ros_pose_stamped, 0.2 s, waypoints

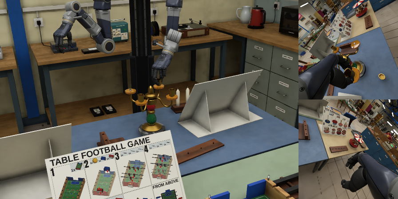R 305 -401 369, 0 0 -100, 88 -47 0, 43, tips 15 17 124, 24 76 125, 7 76 125, -10 41 66, -21 39 59. L 480 98 236, -1 0 -100, -79 61 0, 19, tips 15 -29 125, 24 -64 126, 6 -64 125, -10 -41 57, -22 -41 51. Base. Camera 2085 65 811, -92 -1 -39, 0 100 -3
right_pose: {position: {x: 0.3053, y: -0.4013, z: 0.3689}, orientation: {x: 0.858, y: 0.514, z: -0.002, w: 0.001}}
right_gripper: {position: 0.0435}
right_thumb: {thumb_x: 0.0152, thumb_y: 0.0174, thumb_z: 0.1240}
right_index: {index_x: 0.0237, index_y: 0.0759, index_z: 0.1250}
right_middle: {middle_x: 0.0067, middle_y: 0.0760, middle_z: 0.1252}
right_ring: {ring_x: -0.0096, ring_y: 0.0405, ring_z: 0.0663}
right_little: {little_x: -0.0214, little_y: 0.0394, little_z: 0.0592}
left_pose: {position: {x: 0.4797, y: 0.0978, z: 0.2355}, orientation: {x: 0.441, y: -0.898, z: 0.000, w: 0.004}}
left_gripper: {position: 0.0194}
left_thumb: {thumb_x: 0.0154, thumb_y: -0.0293, thumb_z: 0.1247}
left_index: {index_x: 0.0238, index_y: -0.0638, index_z: 0.1258}
left_middle: {middle_x: 0.0060, middle_y: -0.0636, middle_z: 0.1253}
left_ring: {ring_x: -0.0096, ring_y: -0.0413, ring_z: 0.0570}
left_little: {little_x: -0.0217, little_y: -0.0412, little_z: 0.0514}
base: {forward: 0.0000, left: 0.0000, turn_left: 0.000}

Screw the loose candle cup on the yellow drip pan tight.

right_pose: {position: {x: 0.3056, y: -0.4013, z: 0.3688}, orientation: {x: 0.858, y: 0.514, z: -0.001, w: 0.001}}
right_gripper: {position: 0.0433}
right_thumb: {thumb_x: 0.0144, thumb_y: 0.0174, thumb_z: 0.1240}
right_ring: {ring_x: -0.0096, ring_y: 0.0406, ring_z: 0.0664}
right_little: {little_x: -0.0209, little_y: 0.0394, little_z: 0.0584}
left_pose: {position: {x: 0.4803, y: 0.0974, z: 0.2352}, orientation: {x: 0.236, y: -0.972, z: 0.002, w: 0.006}}
left_gripper: {position: 0.0043}
left_thumb: {thumb_x: 0.0164, thumb_y: -0.0481, thumb_z: 0.1187}
left_index: {index_x: 0.0227, index_y: -0.0527, index_z: 0.1228}
left_middle: {middle_x: 0.0059, middle_y: -0.0556, middle_z: 0.1223}
left_ring: {ring_x: -0.0106, ring_y: -0.0422, ring_z: 0.0560}
left_little: {little_x: -0.0215, little_y: -0.0414, little_z: 0.0510}
